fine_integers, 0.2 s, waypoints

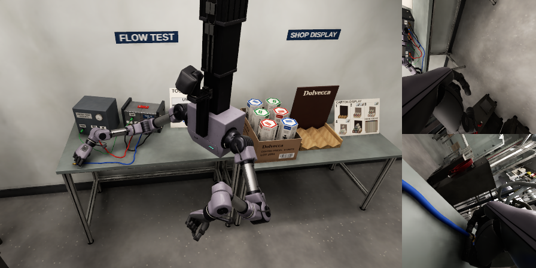R 594 -591 3, 42 -27 -87, 80 56 21, 2, tips 15 33 108, 22 56 110, 5 43 74, -11 40 66, -27 38 59. L 514 358 166, 74 7 -67, 38 78 50, 13, tips 15 -27 108, 23 -66 110, 5 -43 74, -11 -40 66, -27 -38 59. Base. Camera 985 833 1191, -59 -56 -59, -71 71 3
59361,-59090,284,12655,22975,-444,171,1498,3267,10826,2162,5553,10969,500,4323,7422,-1132,4025,6590,-2704,3760,5949,51424,35822,16625,7362,22259,4182,1270,1490,-2696,10792,2264,-6624,10976,500,-4310,7364,-1129,-3995,6616,-2705,-3763,5943,0,0,0

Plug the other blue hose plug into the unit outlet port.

59346,-59072,230,12658,22969,-434,29,1590,3692,10565,2062,5053,10669,500,4321,7131,-1132,4025,6299,-2704,3760,5749,51390,35852,16631,7363,22261,4183,1272,1481,-2691,10792,2308,-6679,11004,500,-4311,7375,-1154,-3968,6566,-2732,-3757,5952,4,-5,1
